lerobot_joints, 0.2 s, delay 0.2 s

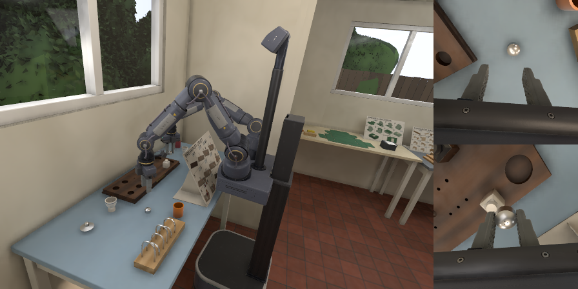R joints -9 69 36 71 -56 70 -91, 523 59 127, 0 0 -100, -50 -87 0, 28. L joints 13 29 -27 101 -5 40 28, 393 449 131, 0 0 -100, -87 49 0, 46. Torso joints 597. Base. Camera -175 1153 721, 31 -87 -37, -92 -38 11
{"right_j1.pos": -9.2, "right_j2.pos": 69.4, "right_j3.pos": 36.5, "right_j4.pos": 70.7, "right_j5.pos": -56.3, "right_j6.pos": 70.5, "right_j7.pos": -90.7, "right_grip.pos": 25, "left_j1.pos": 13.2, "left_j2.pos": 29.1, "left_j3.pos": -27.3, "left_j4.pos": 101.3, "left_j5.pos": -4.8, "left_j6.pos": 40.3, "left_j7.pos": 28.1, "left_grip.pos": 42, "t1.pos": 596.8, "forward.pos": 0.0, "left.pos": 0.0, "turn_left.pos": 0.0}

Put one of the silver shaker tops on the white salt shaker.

{"right_j1.pos": -11.5, "right_j2.pos": 74.8, "right_j3.pos": 35.6, "right_j4.pos": 65.4, "right_j5.pos": -57.7, "right_j6.pos": 69.3, "right_j7.pos": -94.6, "right_grip.pos": 0, "left_j1.pos": 19.4, "left_j2.pos": 36.4, "left_j3.pos": -25.6, "left_j4.pos": 102.1, "left_j5.pos": -1.5, "left_j6.pos": 31.3, "left_j7.pos": 26.2, "left_grip.pos": 42, "t1.pos": 596.8, "forward.pos": 0.0, "left.pos": -0.1, "turn_left.pos": 0.0}
